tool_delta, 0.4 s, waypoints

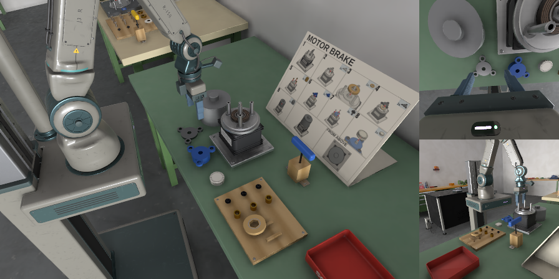R -97 616 779, 0 100 0, 44 0 -90, 69. Base. Camera 737, -6 70 72, 100 8 0

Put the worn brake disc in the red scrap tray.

R542544424500500500500 B500500500
